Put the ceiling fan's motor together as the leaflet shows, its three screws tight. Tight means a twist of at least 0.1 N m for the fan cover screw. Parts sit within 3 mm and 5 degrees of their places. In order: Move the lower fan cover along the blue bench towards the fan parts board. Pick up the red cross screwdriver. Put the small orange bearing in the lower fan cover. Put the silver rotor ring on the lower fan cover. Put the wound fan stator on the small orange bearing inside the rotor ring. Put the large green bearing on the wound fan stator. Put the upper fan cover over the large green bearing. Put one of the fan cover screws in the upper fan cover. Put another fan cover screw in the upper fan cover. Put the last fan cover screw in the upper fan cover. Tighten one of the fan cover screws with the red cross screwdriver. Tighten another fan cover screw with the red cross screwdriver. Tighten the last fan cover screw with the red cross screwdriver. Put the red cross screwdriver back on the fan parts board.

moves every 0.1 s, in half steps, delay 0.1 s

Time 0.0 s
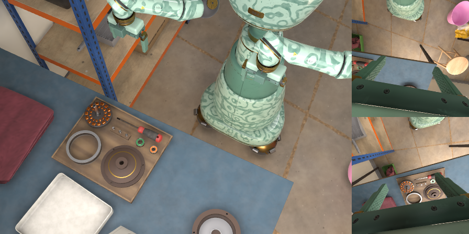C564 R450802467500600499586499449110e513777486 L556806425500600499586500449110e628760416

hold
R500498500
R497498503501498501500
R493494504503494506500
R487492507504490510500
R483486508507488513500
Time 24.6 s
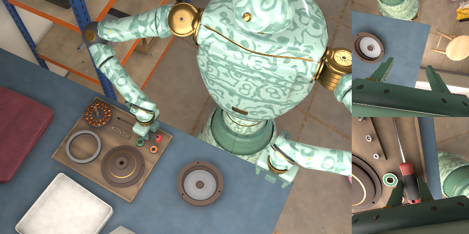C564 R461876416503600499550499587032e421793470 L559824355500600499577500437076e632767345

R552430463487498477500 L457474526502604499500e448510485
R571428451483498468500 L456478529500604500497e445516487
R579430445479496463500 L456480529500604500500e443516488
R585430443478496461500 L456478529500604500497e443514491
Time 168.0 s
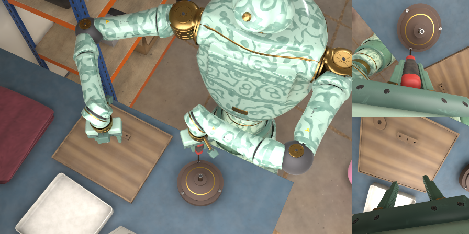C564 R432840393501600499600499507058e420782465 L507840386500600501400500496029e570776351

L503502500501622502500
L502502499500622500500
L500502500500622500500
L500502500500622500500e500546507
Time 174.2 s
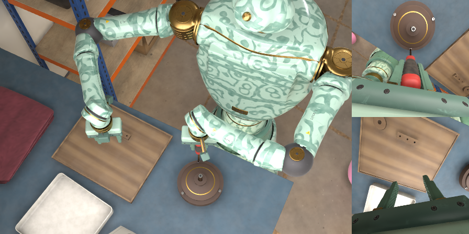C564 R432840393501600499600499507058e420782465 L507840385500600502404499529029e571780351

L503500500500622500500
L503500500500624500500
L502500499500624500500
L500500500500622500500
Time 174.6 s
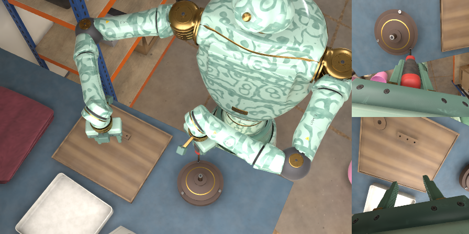C564 R432840393501600499600499507058e419782465 L507840385501600501463499593029e571789352

L500498500499612498500e499536511
L501492502
L503484500500500500500
L501486502500440500500
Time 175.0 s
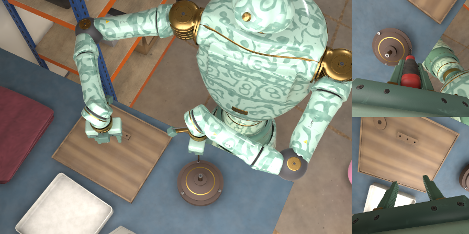C564 R432840393501600499600499507058e420782465 L507840385502600500521499598029e571793353

L501494502500400500500
L501498502500384500500
L501498502500380500500
L501498502500380500500e498464494
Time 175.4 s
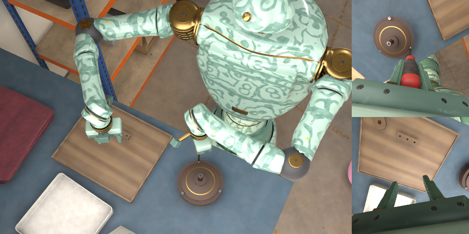C564 R432840393501600499600499507058e420782465 L507838385501600501453500588029e571783351

L500498500500380500500e499466496
L498498501500380500500
L498498501500380500500
L501498502500380500500
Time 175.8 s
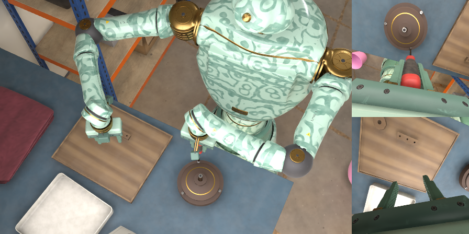C564 R432840393501600499600499507058e419782465 L507838385500600501402500520029e570775351

L500498500500380500500
L500498500500380500500
L502498499500380500500
L503498500500380500500
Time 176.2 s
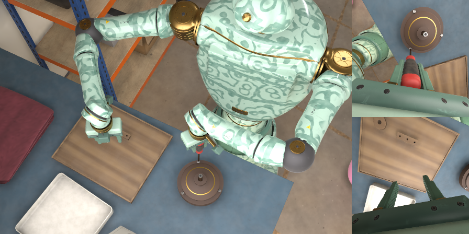C564 R432840393501600499600499507058e419782465 L507838386499600500429499429029e569766352

L501498502500378500500
L500498500500378500500
L500498500500380500500
L501500502500380500500
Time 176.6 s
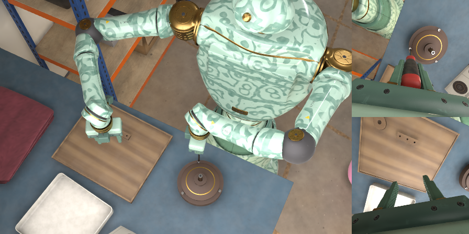C564 R432840393501600499600499507058e419782465 L506839386499600499499499400029e567756355

L500500500500380500500
L500498500500380500500
L502496499500380500500
L503498500500380500500
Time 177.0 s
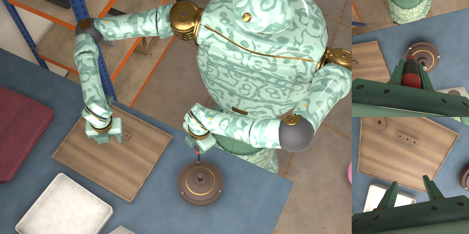C564 R432840393501600499600499507058e419782465 L506839385500600498576499436029e564747361

L503498500500388500500e490470523
L500498500498428501500e497488510
Le500498500
L503500500500496500500
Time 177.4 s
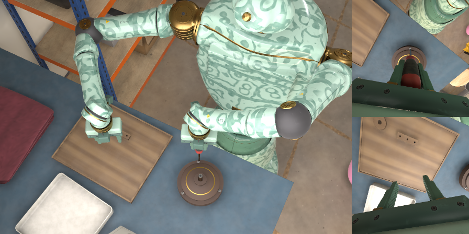C564 R432840393501600499600499507058e419782465 L506839385501600498600499494029e562743364

hold
L501502502
L498506501
L498514501500508500500
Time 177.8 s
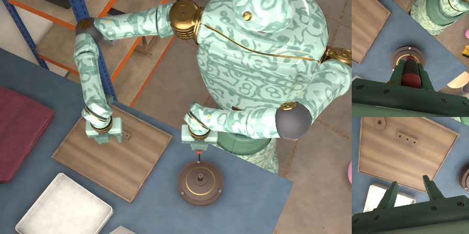C564 R432840393501600499600499507058e420782465 L506839385501600498600499495029e562743364

L498512501500544500500
L501504502500582500500
L501502502500602500500
L500502500500608500500
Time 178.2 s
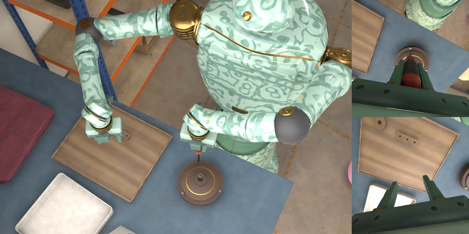C564 R432840393501600499600499507058e420782465 L506840385500600498590499457029e564749360

L500502500502608499500
L501502502502608499500
L503502500500608500500
L503502500501608502500
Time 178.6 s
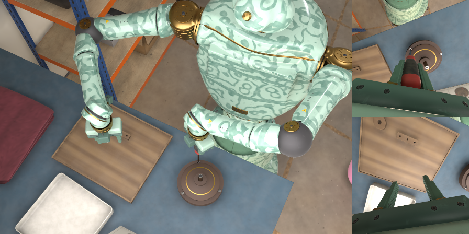C564 R432840393501600499600499507058e420782465 L506841386499600498534499406029e566758355

L501502502500608500500
L501502502500608500500
L500502500500608500500
L500502500502608499500
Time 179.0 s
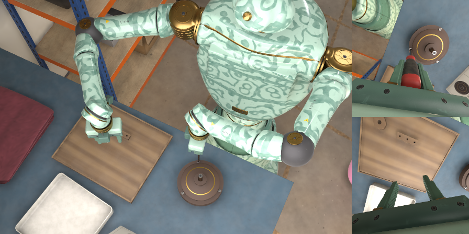C564 R432840393501600499600499507058e420782465 L507841386499600499458499409029e568766352

L500502500500608500500
L503502500500604500500
L503502500501594502500
L502502499500582500500
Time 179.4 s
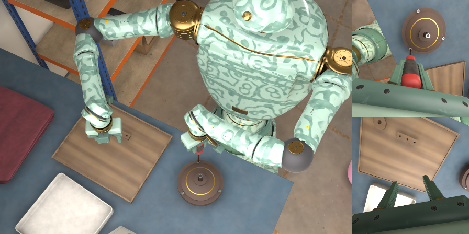C564 R432840393501600499600499507058e420782465 L507841386499600501404499471029e570773351

L500502500500574500500
L500502500500572500500
L502502499500572500500
L502502499501570502500
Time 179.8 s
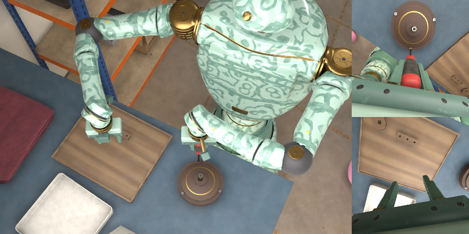C564 R432840393501600499600499507058e420782465 L507841386500600501402500522029e570778351

L502502499501546502500
L500502500498520501500
hold
hold
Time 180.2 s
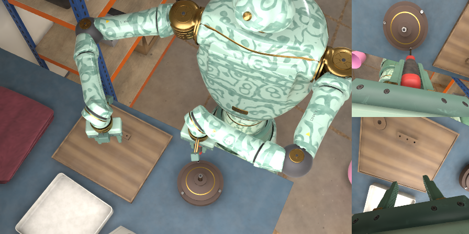C564 R432840393501600499600499507058e420782465 L507841385500600501408500540029e570780351

L500494500500488500500
L500482497500472500500
L497464492498464501500
L493454485500458500500
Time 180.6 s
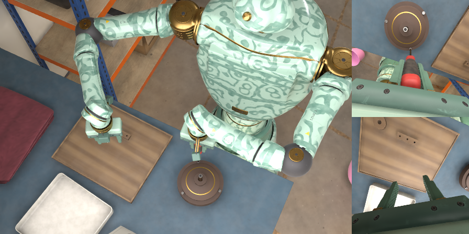C564 R432840393501600499600499507058e420782465 L507838385500600501404500528029e570776351

L490464480500436500500
L489480476500412500500e500466500
L486494473500400500500
L486498468500398500500
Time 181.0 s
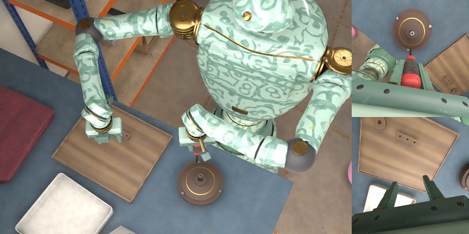C564 R432840393501600499600499507058e419782465 L505832381499600501403500477029e570768351

L486498468500400500500
L484498469498400501500
L484498469498398501500
L483498468500398500500
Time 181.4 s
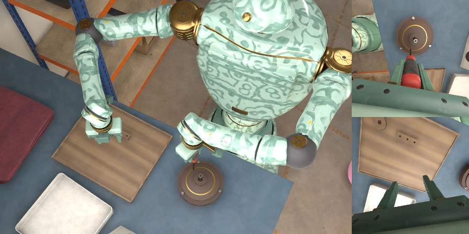C564 R432840393501600499600499507058e419782465 L501832374499600500444499417029e568761353

L486498468501400502500
L487500470498400501500
L486500468498400501500
L484500467500398500500
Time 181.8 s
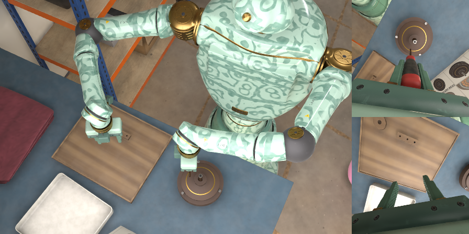C564 R432840393501600499600499507058e419782465 L497833366499600499524499403029e566756356

L484500469500398500500
L484500469498400501500
L485502471498400501500e487500510
L486504473498404501500e490518503
